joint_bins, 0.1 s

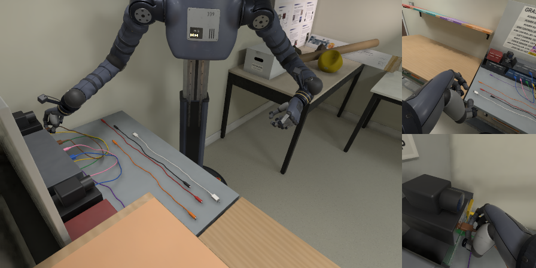R joints -28 28 27 101 -10 -85 134, 231 -639 155, 32 -36 -88, -74 -67 0, 4, tips 18 33 106, 18 60 108, 6 45 63, -10 43 56, -22 42 51. L joints -29 43 17 119 94 -56 2, 358 255 294, -12 -75 -65, -99 16 -1, 13, tips 17 -27 107, 17 -67 108, 6 -44 74, -10 -40 66, -21 -39 60. Torso joints 883. Base. Camera 1105 -101 786, -80 10 -59, 8 99 6

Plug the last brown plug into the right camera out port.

127 127 128 130 127 127 128 0 128 128 128 128 128 128 128 128 128 128 128 128 128 128 128 128 128 129 128 129 128 127 35 128 128 128 128 128 128 128 128 128 128 128 128 128 128 128 128 128 128 128
